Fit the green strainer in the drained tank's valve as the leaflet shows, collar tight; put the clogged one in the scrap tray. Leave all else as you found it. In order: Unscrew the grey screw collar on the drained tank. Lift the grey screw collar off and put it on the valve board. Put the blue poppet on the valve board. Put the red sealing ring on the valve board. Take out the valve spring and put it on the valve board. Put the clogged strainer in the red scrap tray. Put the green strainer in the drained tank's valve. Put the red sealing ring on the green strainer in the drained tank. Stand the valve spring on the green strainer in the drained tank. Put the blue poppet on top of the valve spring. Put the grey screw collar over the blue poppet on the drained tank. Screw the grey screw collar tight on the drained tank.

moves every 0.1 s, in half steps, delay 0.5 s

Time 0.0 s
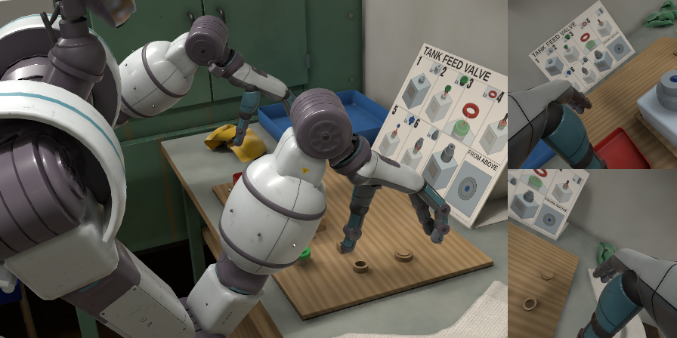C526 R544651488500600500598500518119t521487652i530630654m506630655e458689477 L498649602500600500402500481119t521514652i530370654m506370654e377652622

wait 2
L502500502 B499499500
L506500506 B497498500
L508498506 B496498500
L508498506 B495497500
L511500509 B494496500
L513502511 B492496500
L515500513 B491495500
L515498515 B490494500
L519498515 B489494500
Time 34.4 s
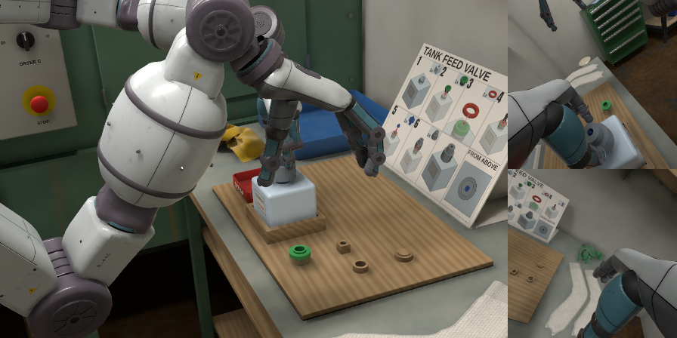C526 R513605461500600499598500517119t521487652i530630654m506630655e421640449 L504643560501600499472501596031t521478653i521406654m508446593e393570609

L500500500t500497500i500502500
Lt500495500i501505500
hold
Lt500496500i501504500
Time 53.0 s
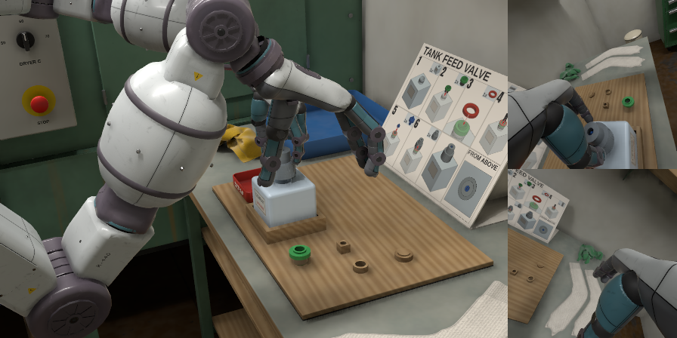C526 R513605461500600499598500517119t521487652i530630654m506630655e421640448 L504642561500600501426500567032t521478653i521406655m508445593e381563613

L500498498500522502500
L498498500500508502500
L498500500
hold
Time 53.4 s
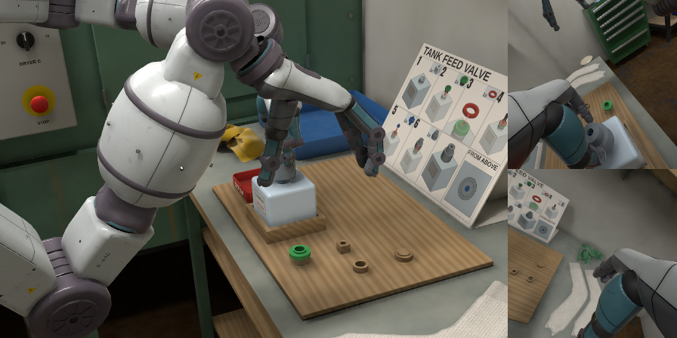C526 R513605461500600499598500517119t521487652i530630654m506630655e421640448 L504642560501600500470501595032t521478653i521406655m508445593e392569610

hold
hold
hold
L502500502t500498500i500503500
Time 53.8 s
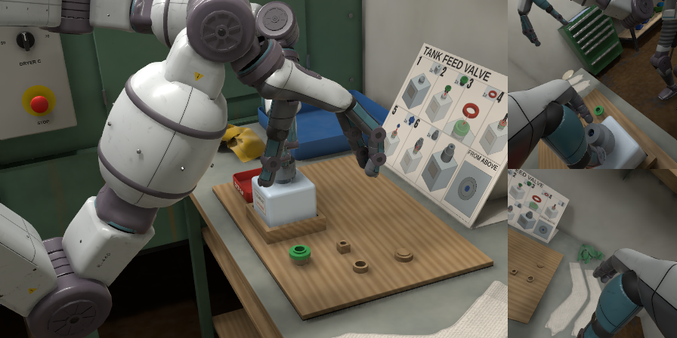C526 R513605461500600499598500517119t521487652i530630654m506630655e421640448 L504642560500600499490501599032t521478653i521406655m508445593e397571608

Lt500495500i501506500
Lt500495500
Lt500495500i501506500
Lt500496500i500506500
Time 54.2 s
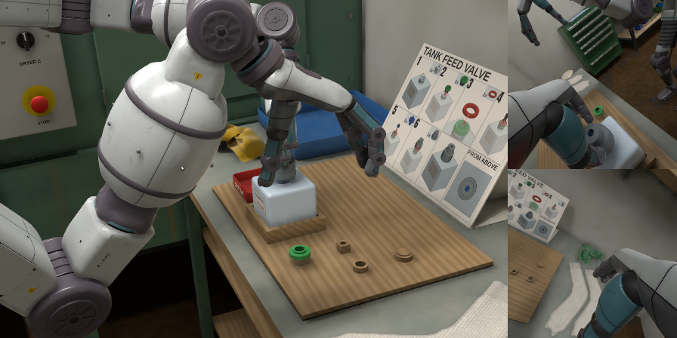C526 R513605461500600499598500517119t521487652i530630654m506630655e421640448 L504642560500600499490501599032t521478653i521406655m508445593e398572607

Lt500496500i500506500
Lt500496500i501506500
Lt500499500i500502500
Lt500494499i501506499m500500498
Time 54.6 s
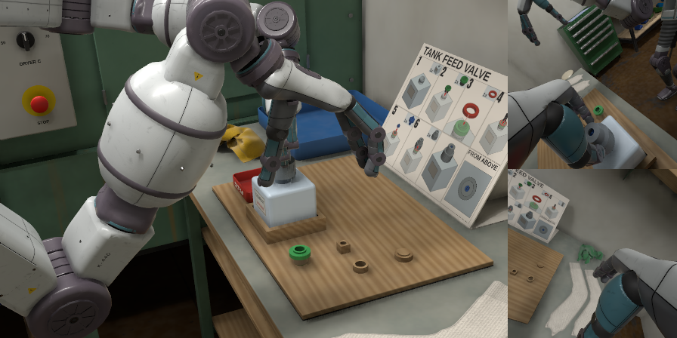C526 R513605461500600499598500517119t521487652i530630654m506630655e421640448 L504642560500600499490501599025t521474653i522412655m508445593e398572607

Lt501489498i502511497m500501496
L500502500500496500500t501486497i502514496
L500500500500478500500m500500496
L498500500502456500500t501484496i501515496m500500496
L498500502502434500500i502515496m500500496
L500500502500420500500m500500496e435468522
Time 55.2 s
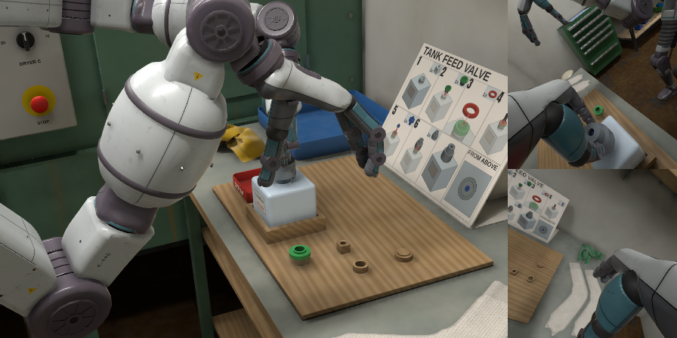C526 R513605461500600499598500517119t521487652i530630654m506630655e421640448 L504642560500600499490501599019t521471654i523417655m508445592e398572607

L498500502500422498500
L498500502500432498500t502485497m501500496
L498500500500436498500
L500500500502438500500m500500497
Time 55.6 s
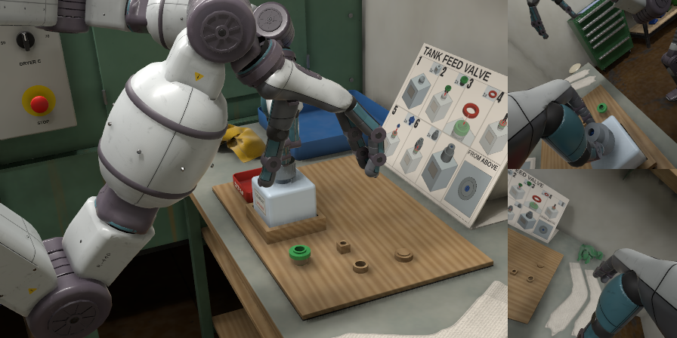C526 R514605461500600499598500517119t521487652i530630654m506630655e421639448 L504642560499600500473500596018t521470653i523418655m508446587e394570609

L498500500502440500500t503485497m500499498
L498500500502440500500
L498500500502438500500
L498502500502434500500
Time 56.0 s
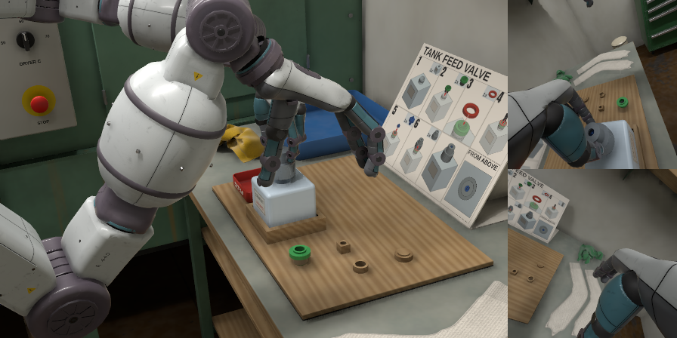C526 R513605461500600499598500517119t521487652i530630654m506630655e421639448 L504642561499600500427500568017t521469653i523418655m509446583e382565613

L498502500502432500500
L500500502502428500500
L500500500502418502500
L500500500502404502500
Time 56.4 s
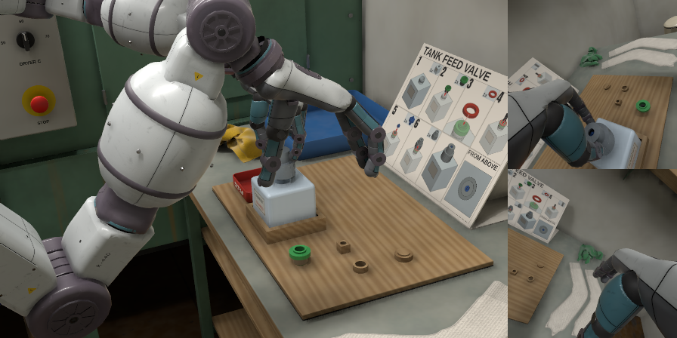C526 R513605461500600499598500517119t521487652i530630654m506630655e421639448 L504641561499600499404500529018t521470653i523418655m509445579e377562614

L500500500504396502500e580564468
L500502500504392502500
L500500498504398504500
L500500498504410504500e589558451
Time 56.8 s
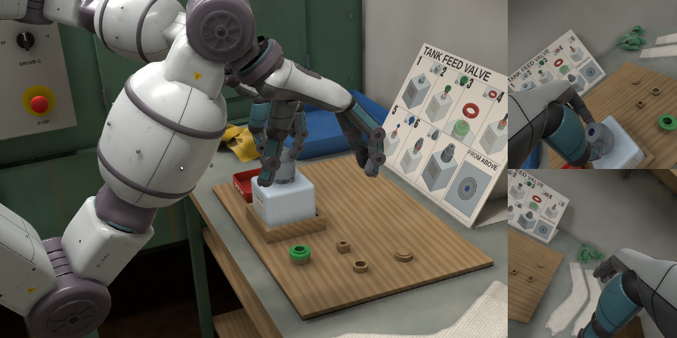C526 R513605461500600499598500517119t521487652i530630654m506630655e421639448 L504641561500600499402500479018t522470653i523418655m509445579e378566613

L500502498504430504500
L500500498504450504500
L500498500502470504500
L500494500502488504500e520498493
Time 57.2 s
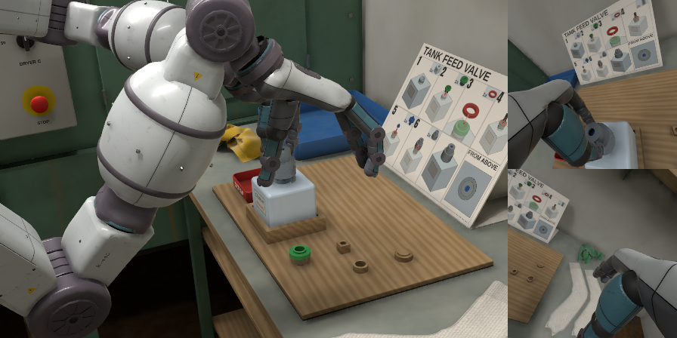C526 R513605461500600499598500517119t521487652i530630654m506630655e421640448 L504641561502600498442500418018t522470653i523418655m509445579e392579607

L500490500t501487497i501513497m500499499
L500486500e508482504
L500492498e504484504
Li502513497
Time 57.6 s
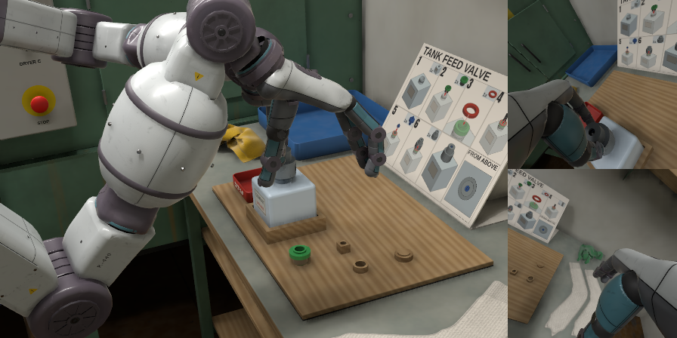C526 R513605461500600499598500517119t521487652i530630654m506630655e421640449 L504641561502600499492499400018t522470653i523418655m509445579e405588599

hold
hold
L500480500e507476510
L500458500t501487497i502514496e511450517
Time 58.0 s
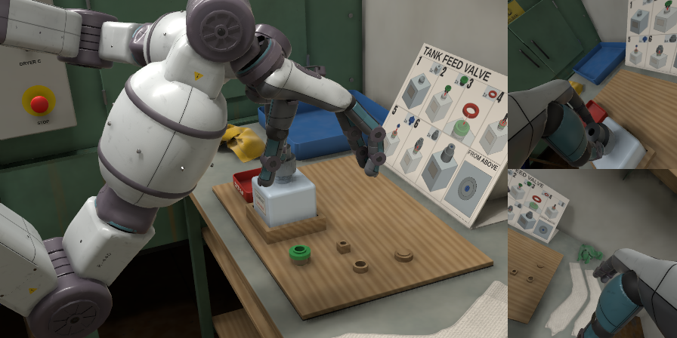C526 R513605461500600499598500517119t521487652i530630654m506630655e421640449 L503639561500600500497500400018t522469653i523418655m509444579e408587598

L500434502t501486497i502515496e513432519
L508428504500504500500e515426517
L543444512498514500500e522444507
L581468524498524502500e530470496
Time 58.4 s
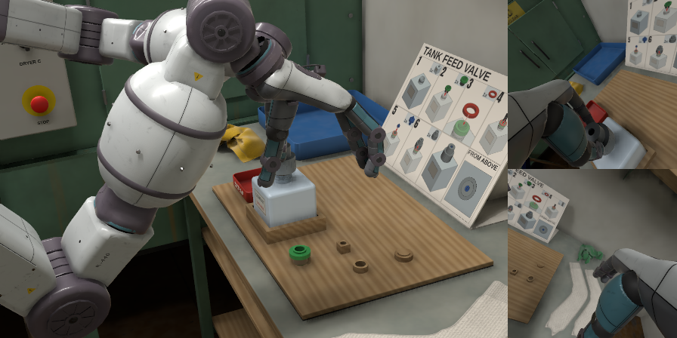C526 R513605461500600499598500517119t521487652i530630654m506630655e421639448 L504639561500600500497500400018t522469653i523418655m509444578e408586598

L602492529500530502500e533488488
L604512530500534500500e529496488
L594532527500536498500e521502489
L581548524500536496500e514510491
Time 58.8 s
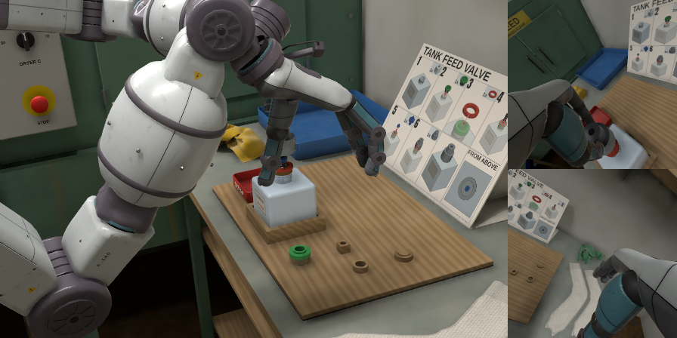C526 R513605461500600499598500517119t521487652i530630654m506630655e421639448 L504627561501600501496501400018t522469653i523418655m509444578e411573602

L569562518500536494500e506516492
L555580517500536496500e498524494
L541590514498536496500e492528496
L530598508498536496500e488530497
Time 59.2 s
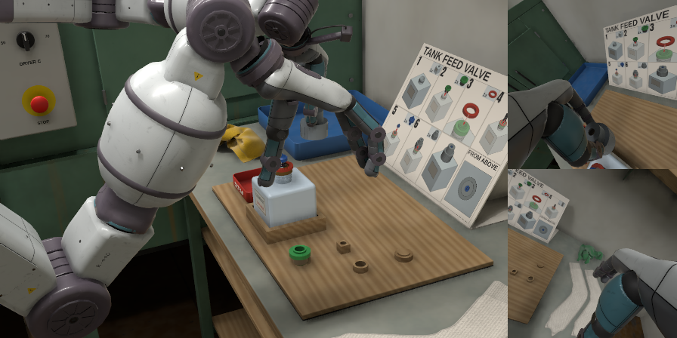C526 R514605461500600499598500517119t521487652i530630654m506630655e421639448 L524624567499600500475500403018t522469653i523418655m509444578e418569600

L518594505500530496500e488528497
L512582503500526496500
L504572502500520496500
L502562502500514496500
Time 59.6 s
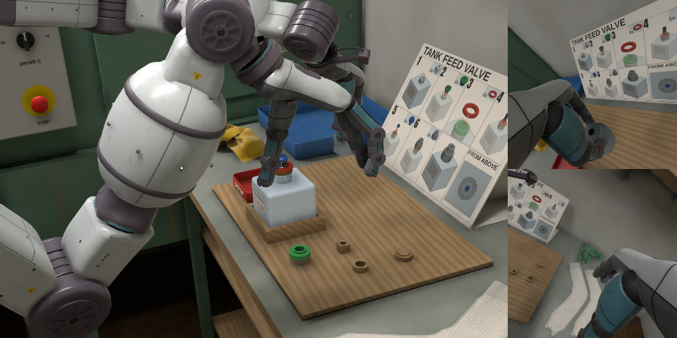C526 R513605461500600499598500517119t521487652i530630654m506630655e421640448 L539637571499600500451500413018t522469653i523418655m509444578e421572597

L500548500500510498500
L500534500500508498500
L500516500
hold
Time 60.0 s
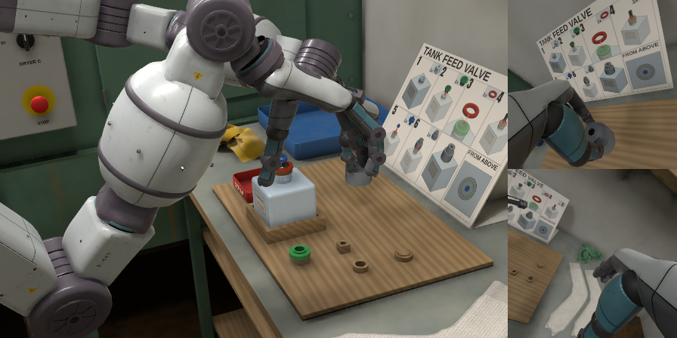C526 R513605461500600499598500517119t521487652i530630654m506630655e421640448 L544656572499600500432499427018t522469653i523418655m509444578e420577596

L500500500
hold
L500502500
L500506500
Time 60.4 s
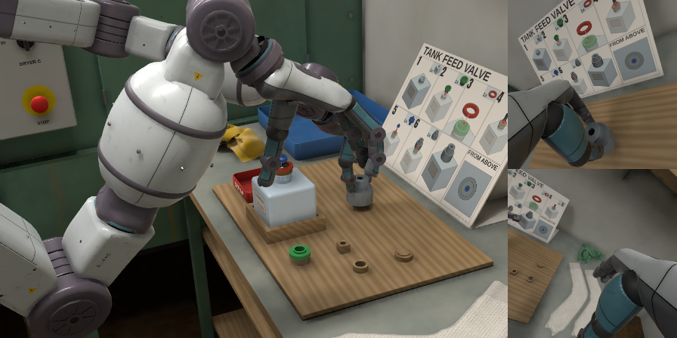C526 R513605461500600499598500517119t521487652i530630654m506630655e421640448 L544666573500600500426500433018t522469653i523418655m509444578e419581595

L500510500
L500512500t500486497
L500512500
L500510500
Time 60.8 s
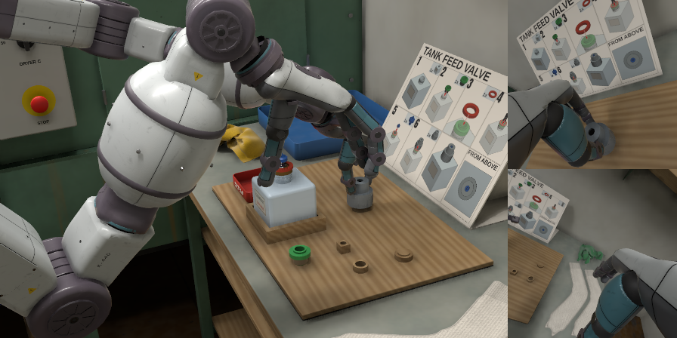C526 R513605461500600499598500517119t521487652i530630654m506630655e421640448 L544667573501600500426501433018t522469653i523418655m509444578e419582595

L500508500e504496500
hold
hold
hold
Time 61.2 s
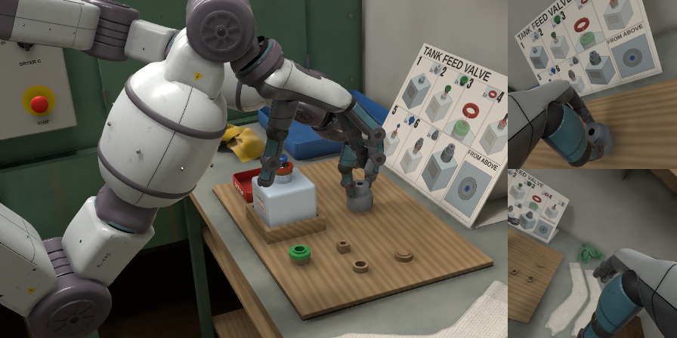C526 R513605461500600499598500517119t521487652i530630654m506630655e421640448 L544669573501600500426501433018t522469653i523418655m509444578e419583595

Lt500493499i501508499
L500504500t500499500i500500501
Lt500501500i500499500
hold
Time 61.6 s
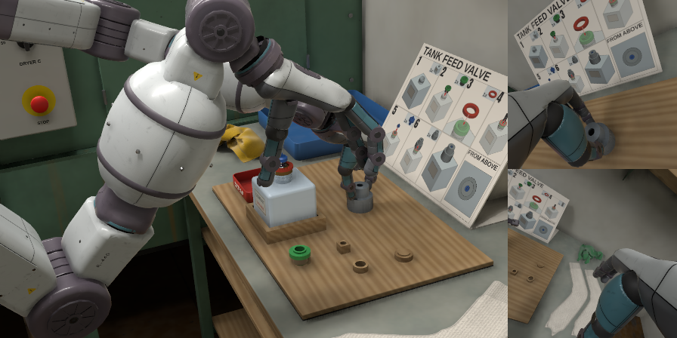C526 R513605461500600499598500517119t521487652i530630654m506630655e421640448 L544670573501600500426501433018t522469653i523418655m509444578e419582595

Lt500500499i500499499
L500500500t500501500i500498500
L500484500t500504500i499494500m500500501
L500464500t500509500i499488500m500501506
L498440500500504500500t500506500i499491500m500500507
L492424498500508500500t499496500i500502500m499501513
L482408497500514500500t500493500i501507500m499501509e474454529
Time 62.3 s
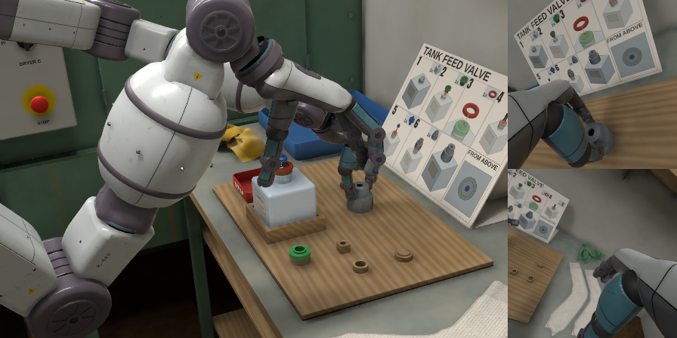C526 R513605461500600499598500517119t521487652i530630654m506630655e421640448 L544670573501600500426501433021t522471653i523417655m509444578e419582595

L470402492498520502500t500497500i500501500e462446534
L447410485498522502500t500497500i500501500e446450539
L427426478498524502500i500504500e432456540
L413450475498524502500t500493499i501510499m500500498e422462538
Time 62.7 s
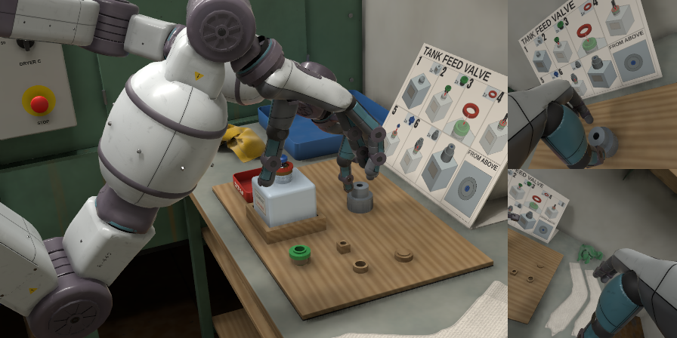C526 R514605461500600499598500517119t521487652i530630654m506630655e421640449 L544663572501600500425501434032t522478653i522406655m509445584e418580596

L409462475498524500500t499500500i500502500m500500501e418462534
L409486475498522502500t500501500i500498500
L417498476498518502500
L433500480498512502500
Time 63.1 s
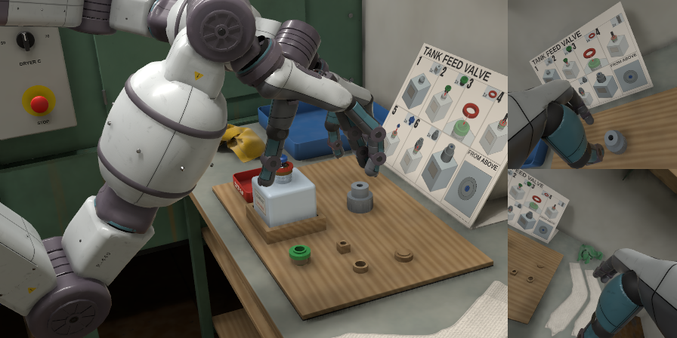C526 R514605461500600499598500517119t521487652i530630654m506630655e421639448 L538642571501600500417501444025t521473653i522410655m508446592e410569604

L445502483498510502500
L457504486
L467504490498504502500
hold
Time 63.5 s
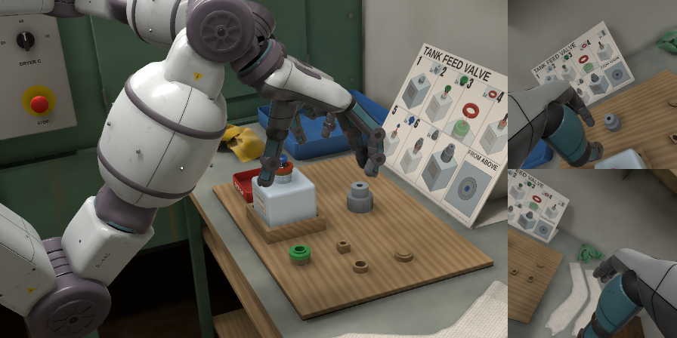C526 R513605461500600499598500517119t521487652i530630654m506630655e421639448 L519634565501600501409502459020t521470653i523415655m508446593e393562611

L494502498
L500502500
hold
hold
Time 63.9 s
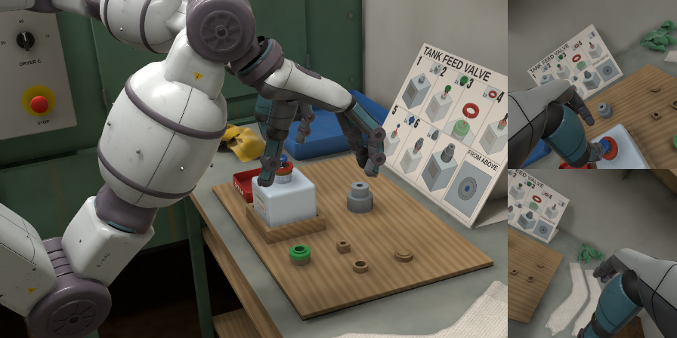C526 R513605461500600499598500517119t521487652i530630654m506630655e421639448 L506634562501600500406501466021t521471653i523413655m508446593e383560613

hold
L500510500
L500518500
L500526500
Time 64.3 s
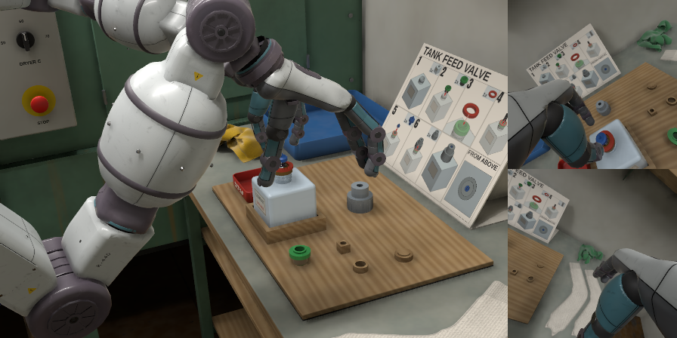C526 R513605461500600499598500517119t521487652i530630654m506630655e421639448 L504635561501600500406500467021t521471653i523413655m508446593e381559614

L502524500
L502524500
L500520500
L498516500
L500510500
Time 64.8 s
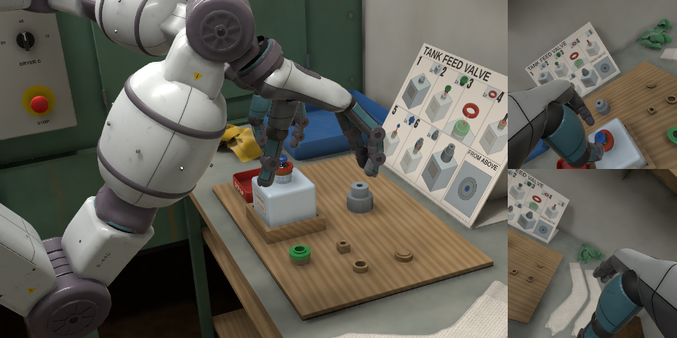C526 R513605461500600499598500517119t521487652i530630654m506630655e421640448 L504637561500600500406500467021t521471653i523413655m508446593e382560614

hold
L500502500
Lt500499500i500502500
L500500500t500495500i500505500
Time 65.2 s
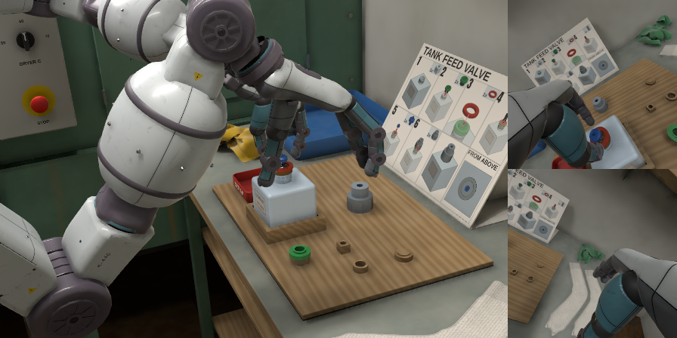C526 R513605461500600499598500517119t521487652i530630654m506630655e421639448 L504642561500600500406500467021t521471653i523413655m508446593e383562613

Li500505500
Lt500496500i500505500
Lt500496500i501505500
Li501505500
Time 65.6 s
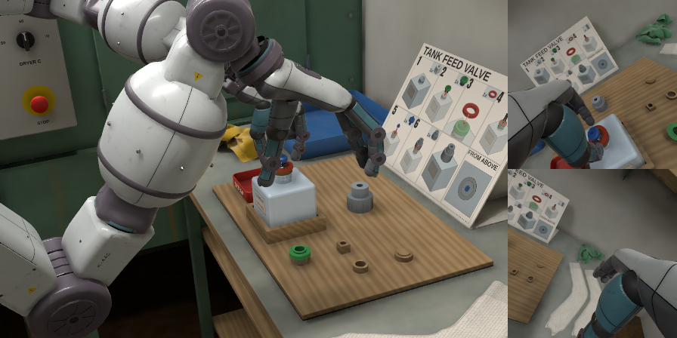C526 R513605461500600499598500517119t521487652i530630654m506630655e421639448 L504643561500600500406500467021t521471653i523413655m508446593e383562613

Lt500497500i501505500
Lt500501500i500501500
Lt500497499i500504499m500500499
Lt501493498i501507498m500501496
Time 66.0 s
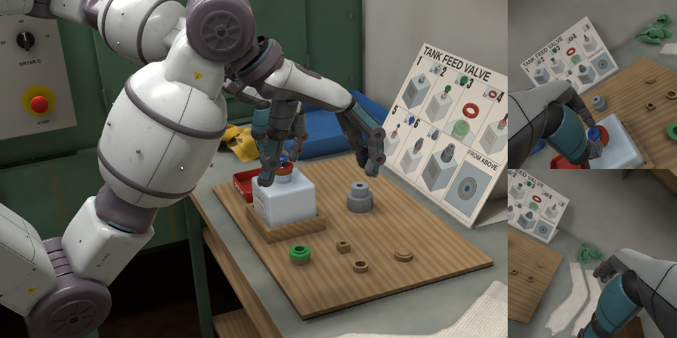C526 R513605461500600499598500517119t521487652i530630654m506630655e421639448 L504643561500600500406500467013t522466653i523419655m508446593e383562613

Lt501490498i501509498
Li501508497m500500496
Lt500491498i501509497m500500496
Lm500500496
Lm500500496
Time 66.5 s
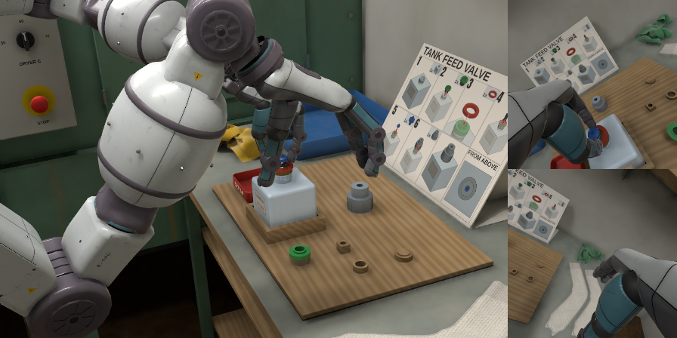C526 R513605461500600499598500517119t521487652i530630654m506630655e421639448 L504643561500600500406500467010t522465653i524422655m508446593e383562613

L500498500t501491498m500500496
L500482500
L502462498m500500496
L509448489e508482502
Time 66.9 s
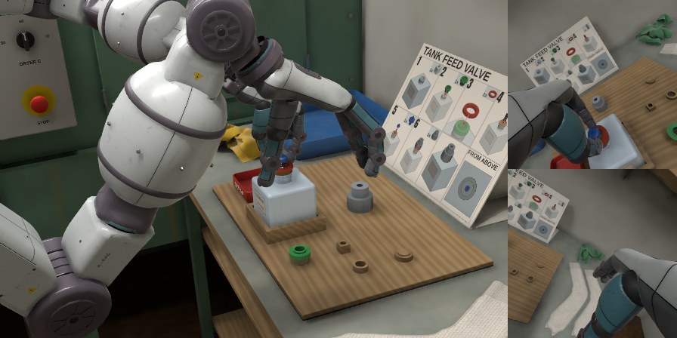C526 R513605461500600499598500517119t521487652i530630654m506630655e421639448 L504643561500600500406500467008t522463653i524423654m508446588e383562613

L519448477e528488496
L542464454m500499498e555508489
L560488433e585528477
L570508422e596536469
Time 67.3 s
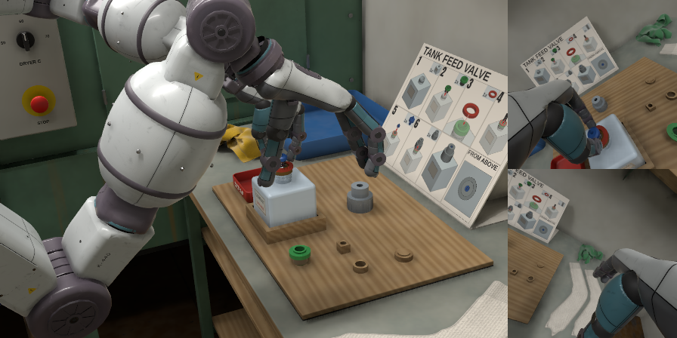C526 R513605461500600499598500517119t521487652i530630654m506630655e421640448 L504642561500600500406500467008t521463653i524424654m508446583e382562613

L570524422
L560544429
L551564439
L540578456
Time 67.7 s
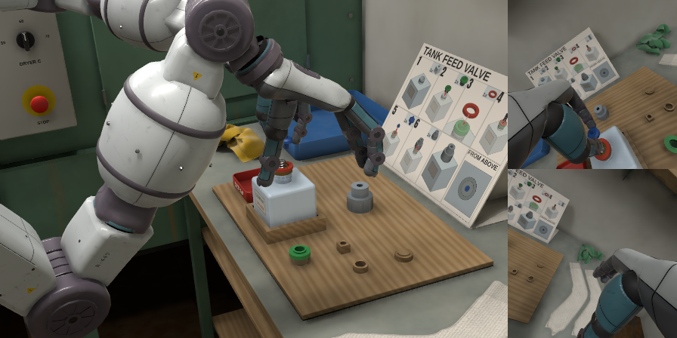C526 R513605461500600499598500517119t521487652i530630654m506630655e421640448 L509632556501600499406500467008t521463653i524424654m508446580e388560612

L528588468e536544468
L517586479e523536475
L509578487e513534481
L504566496e505530486
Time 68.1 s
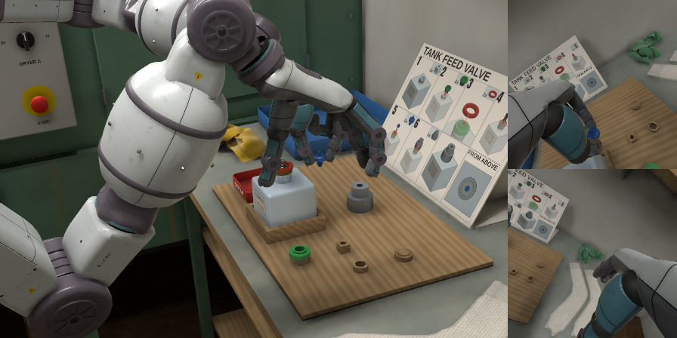C526 R514605461500600499598500517119t521487652i530630654m506630655e421640448 L523637539500600499406499467009t521463653i524424654m508445579e408569605

L502558496e501526488
L502540500
L498532500
L498518500
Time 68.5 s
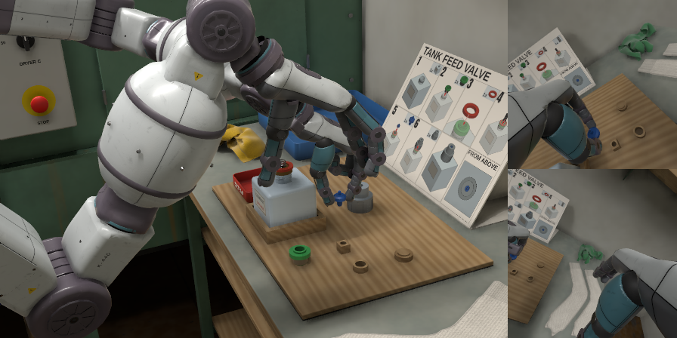C526 R514605461500600499598500517119t521487652i530630654m506630655e421639448 L530654531500600499406499467009t521463653i524424654m508445579e417579597

hold
hold
hold
L500506500
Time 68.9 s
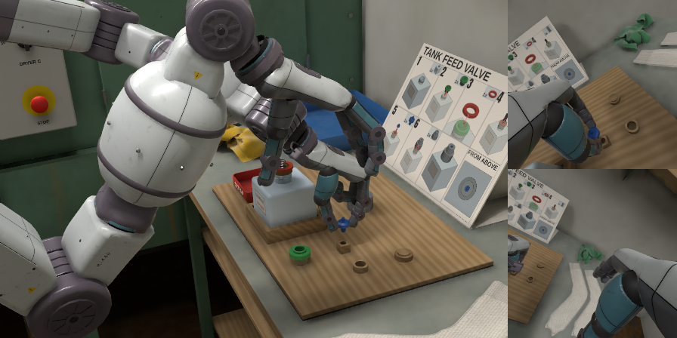C526 R513605461500600499598500517119t521487652i530630654m506630655e421639448 L531666530500600499406500467009t521463653i524424654m508445579e418584594

L502510500
L502514500
L500516500
L498516500
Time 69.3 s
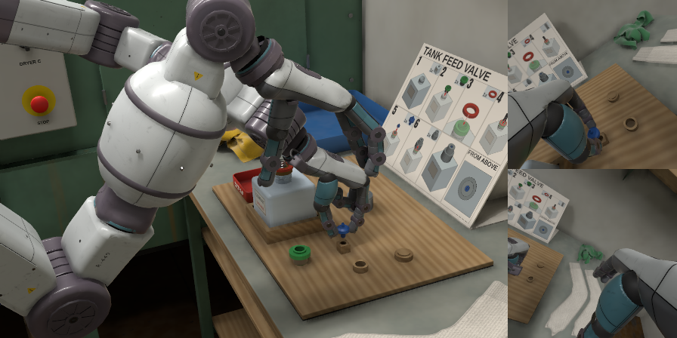C526 R513605461500600499598500517119t521487652i530630654m506630655e421639448 L531669530500600500406500467009t521463653i524424654m508445579e418585594

L500514502
L500514502
L500514500
L500510500
